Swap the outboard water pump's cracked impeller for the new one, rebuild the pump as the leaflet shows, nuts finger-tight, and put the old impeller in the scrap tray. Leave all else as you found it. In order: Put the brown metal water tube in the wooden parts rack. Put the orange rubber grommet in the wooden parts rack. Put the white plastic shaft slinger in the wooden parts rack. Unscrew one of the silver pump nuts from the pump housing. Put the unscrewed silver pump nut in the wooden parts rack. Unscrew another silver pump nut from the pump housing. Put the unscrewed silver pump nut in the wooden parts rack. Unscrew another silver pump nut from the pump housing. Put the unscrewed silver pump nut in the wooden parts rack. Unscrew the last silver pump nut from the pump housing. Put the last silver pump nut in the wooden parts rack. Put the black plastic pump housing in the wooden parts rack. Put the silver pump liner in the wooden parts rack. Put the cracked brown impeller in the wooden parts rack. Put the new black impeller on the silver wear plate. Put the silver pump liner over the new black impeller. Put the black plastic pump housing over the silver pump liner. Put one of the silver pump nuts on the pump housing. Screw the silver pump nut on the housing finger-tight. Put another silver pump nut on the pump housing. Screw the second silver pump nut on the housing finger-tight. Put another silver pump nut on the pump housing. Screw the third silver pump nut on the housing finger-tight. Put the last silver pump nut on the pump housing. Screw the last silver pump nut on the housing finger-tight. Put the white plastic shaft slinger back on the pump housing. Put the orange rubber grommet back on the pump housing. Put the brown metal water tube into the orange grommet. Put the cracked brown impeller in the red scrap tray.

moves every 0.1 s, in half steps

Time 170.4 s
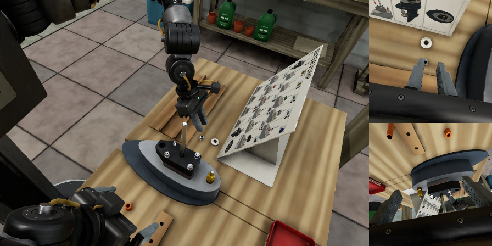C551 R478621292535581547420500559110e433558201 L520647368538590478451500413023e484559439

L460428470
L455434465
L453440462
L452446458e516444450
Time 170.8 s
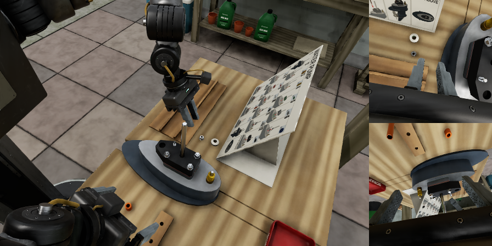C551 R478621292535581547420500559110e433558201 L511633361538590478451500413023e486550434

L451454450
L450464442
L451474434
L456488431
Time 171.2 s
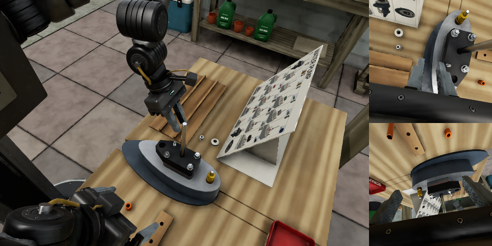C551 R478621292535581547420500559110e433558201 L501627349538590478451500413023e490540419

L462498429
L466502430e519474392
L472502433
L482510447
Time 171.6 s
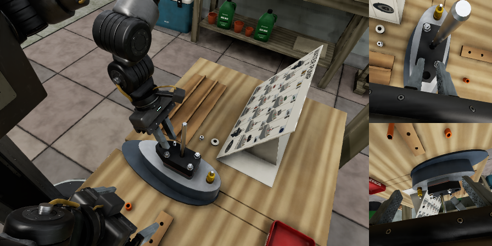C551 R478621292535581547420500559110e433558201 L494627336538590479451500413023e494534398

L492518462
L499514482
L501506494
hold
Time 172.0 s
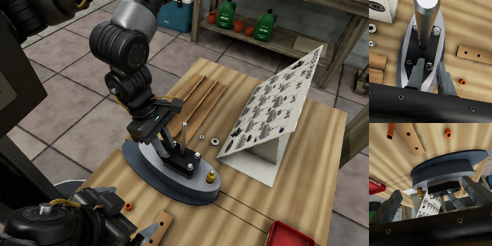C551 R478621292535581547420500559110e433558201 L494629332538590478451500413023e495536391

hold
hold
L500504498
L502510498
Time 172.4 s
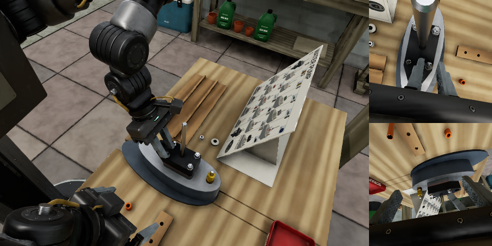C551 R478621292535581547420500559110e433558201 L494630332538590478451500413023e495536391

L502512498
L502512500
L502510500
L500510500
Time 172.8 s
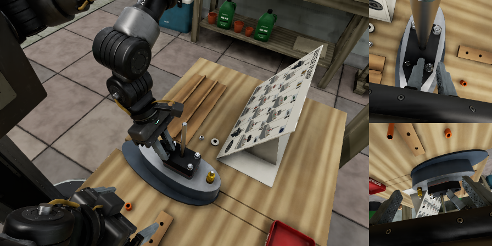C551 R478621292535581547420500559110e433558201 L494632332538590478451500413023e496539391

L500508500
hold
L500500500
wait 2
L500500500500500500477
hold
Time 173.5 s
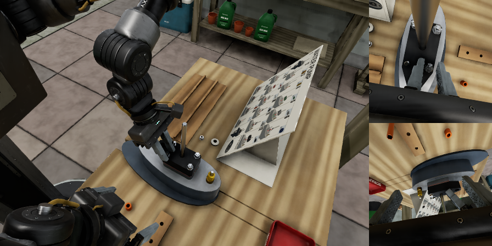C551 R478621292535581547420500559110e433558201 L494633332538590478451500413023e496540391

hold
hold
hold
hold
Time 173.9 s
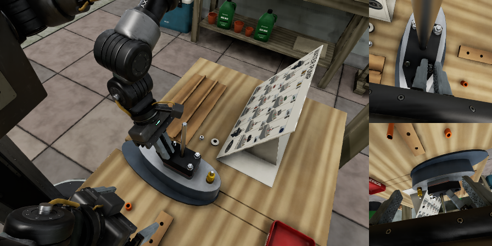C551 R478621292535581547420500559110e433558201 L494633332538590478451500413012e496540391

L498498500500492500500
L500498500500476500500
L500498500500464500500
L500500500500460500500
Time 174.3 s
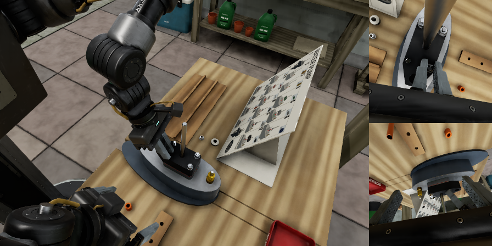C551 R478621292535581547420500559110e433558201 L494633332541590485466500406012e496538384

L500500500500460500500e484470433
L500500498500458500500e477458428
L500500500500458500500
L498500500500458500500
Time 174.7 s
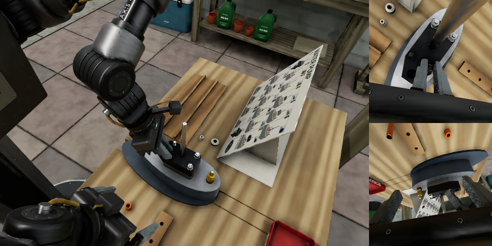C551 R478621292535581547420500559110e433558201 L494633333544590498495500400012e492532372

L498500500500460500500
L498500500498460500500
L498498500498460500500e482482457
L498498500500460500500e475472454
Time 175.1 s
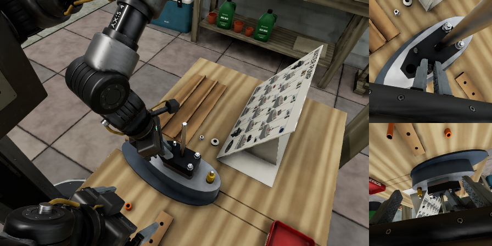C551 R478621292535581547420500559110e433558201 L494633333543590510523500403012e489530363

L498498500500458500500
L498498500500458500500
L498498500498460500500
L498498500498460500500e493500481
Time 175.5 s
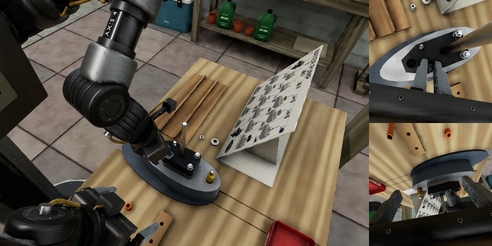C551 R478621292535581547420500559110e433558201 L494633334538590522549500413012e487528357

L498500500498460500500
L498500500500460500500
L498500500500460500500e493500483
L498500500500460500500e485488478
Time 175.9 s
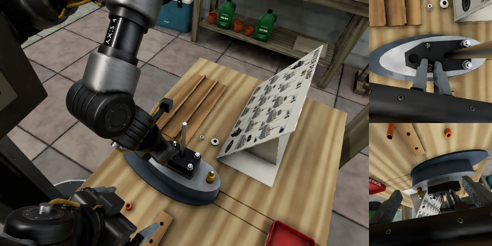C551 R478621292535581547420500559110e433558201 L494633334530590532572501431012e485528353

L498500500498460500500
L498500498498460500500
L498500498500468500500
hold
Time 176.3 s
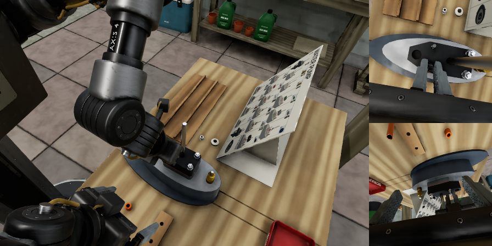C551 R478621292535581547420500559110e433558201 L494633334521590539587501450012e484529351

hold
hold
L501500496498500500514
L501500496498500500510
hold
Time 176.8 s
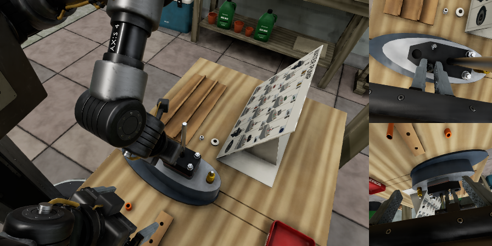C551 R478621292535581547420500559110e433558201 L494633334521590538587500451021e485529351

hold
hold
hold
L500498502500508500500
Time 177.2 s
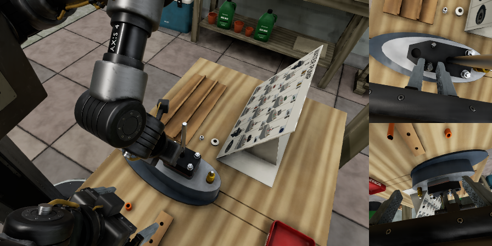C551 R478621292535581547420500559110e433558201 L494633334522590538587500450022e485529351

L500498500500524500500
L500500498500538500500
L500500498500542500500e493484503
L500500500500542500500
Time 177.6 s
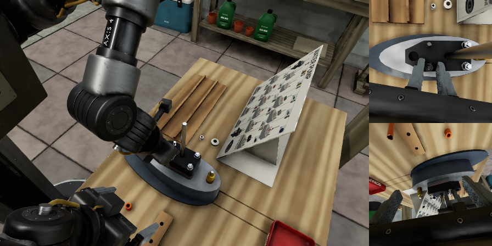C551 R478621292535581547420500559110e433558201 L494633333530590532572500430022e484527352

L500498500500542500500
L502498500500542500500
L502498500500542500500
L502500500500542500500
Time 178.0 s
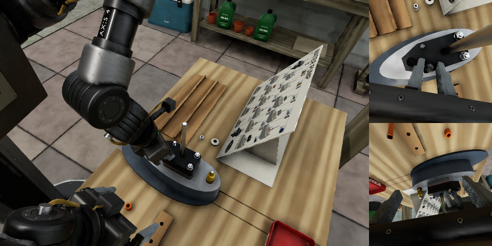C551 R478621292535581547420500559110e433558201 L494633333538590521548500412022e484525354

L500502498500542500500
L500502498500542500500
L500500500500542500500
L500498500498542500500
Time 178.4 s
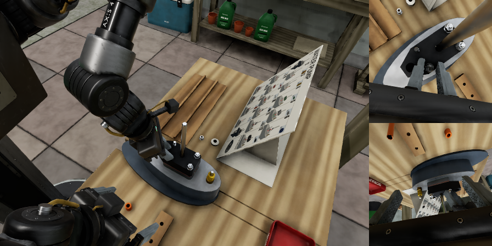C551 R478621292535581548420500559110e433558201 L494633333543590509520501402022e486525359

L500500498498542500500e518510543
L500500498500542500500e523520550
L500500498500542500500
L500498498500542500500
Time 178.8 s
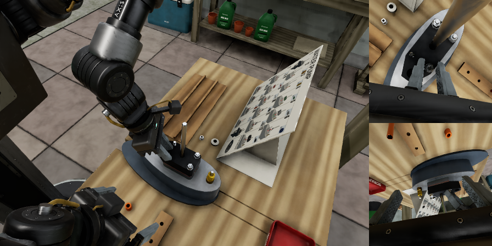C551 R478621292535581547420500559110e433558201 L494633333544590496490500400022e489527368

L498500498500542500500
L498500500500542500500
L498500500500542500500
L500500500498542500500
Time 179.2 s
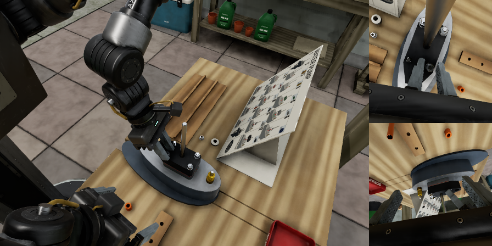C551 R478621292535581547420500559110e433558201 L494633332540590484461501408022e492530380

L500500498498542500500
L500500500500542500500
L498502500500544500500e503522571
L498500498500544500500
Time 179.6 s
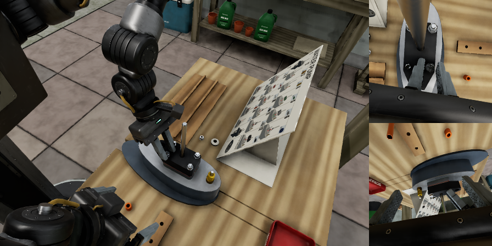C551 R478621292535581547420500559110e433558201 L494633332534590472436500424022e494535395

L500500498500542500500
L500500498500542500500
L498500500500542500500
L498500500498534500500
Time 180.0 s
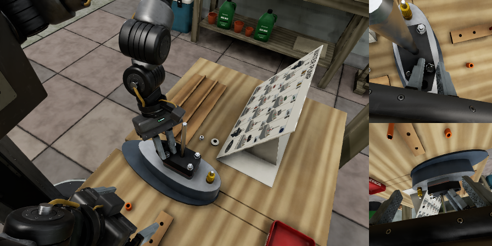C551 R478621292535581547420500559110e433558201 L494633332524590464416501445022e494540407

L500498500498518500500
hold
hold
L498500498
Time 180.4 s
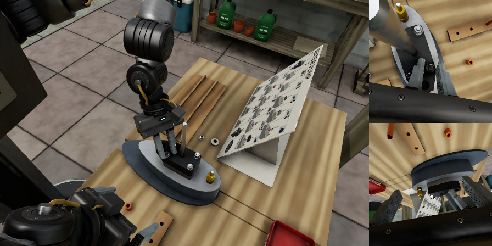C551 R478621292535581547420500559110e433558201 L494633332523590462414500449022e493542411

L500500500500500500478
L500500500
L500500500
hold
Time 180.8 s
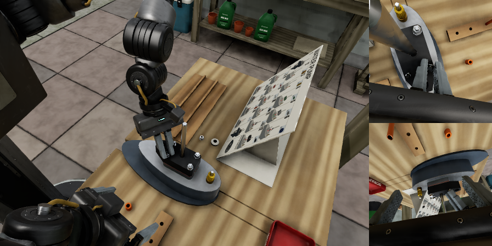C551 R478621292535581547420500559110e433558201 L494633331522590462414500450012e494542411

L502500502500496500500
L502500502500482500500
L504498503502468500500
L504498503502460500500
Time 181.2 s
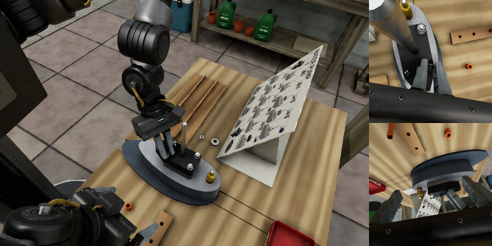C551 R478621292535581547420500559110e433558201 L494633332527590466422500438012e494540407

L504498503500456500500e502468436
L502498502500456500500
L502498502500456500500
L502498502500458498500
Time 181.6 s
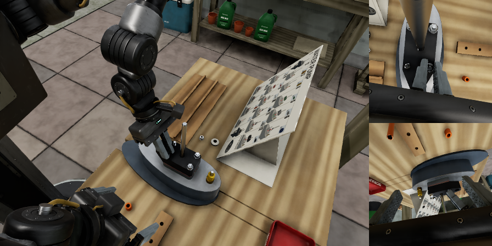C551 R478621292535581547420500559110e433558201 L494633332536590475444499417012e494535394

L500500502500458498500
L500500502500458500500
L499500504500458500500
L499500504502458500500
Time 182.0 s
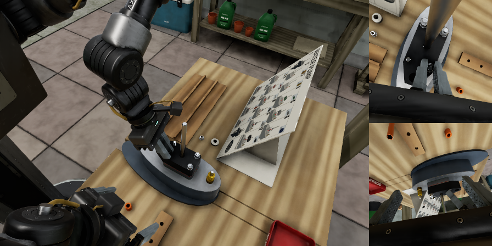C551 R478621292535581547420500559110e433558201 L494633332542590487471500404012e493530379

L500500502502458500500e484480435
L500500502500458500500
L500500502500458500500
L499500504500458500500
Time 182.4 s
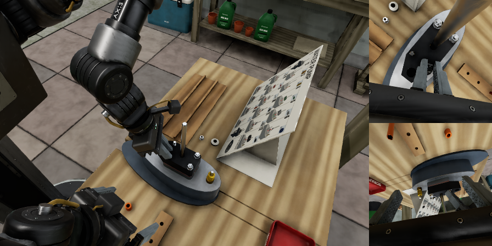C551 R478621292535581547420500559110e433558201 L494633333544590500501500400012e489527368

L499500504500458500500
L500500502500458500500
L500500502500458500500
L500500502500458500500e491498468
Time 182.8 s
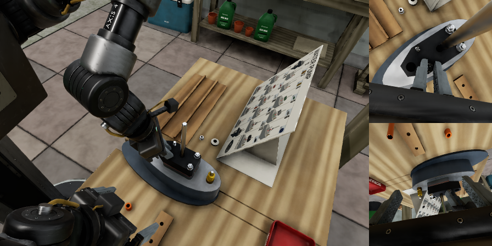C551 R478621292535581547420500559110e433558201 L494633333542590513530500405012e487527360

L500500502500458500500
L500500502500458500500
L500502502500460500500
L500502502500458500500
